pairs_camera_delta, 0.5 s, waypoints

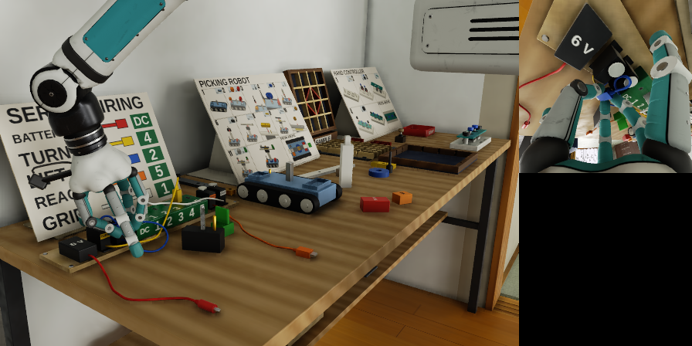R -232 89 800, 23 86 45, 68 -47 56, 15, tips 0 -16 147, 93 -30 143, 9 12 147, -10 12 147, -97 -32 141. Base. Camera 342, 0 -97 -26

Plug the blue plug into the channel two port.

position x=+1 y=+7 z=+4 grip=-15 thumb thumb_x=+0 thumb_y=+6 thumb_z=-3 index index_x=+0 index_y=+0 index_z=+0 middle middle_x=-3 middle_y=-4 middle_z=-2 ring ring_x=+4 ring_y=-4 ring_z=-2 little little_x=+0 little_y=+0 little_z=+0 | base forward=+0 left=+0 turn_left=+0.0
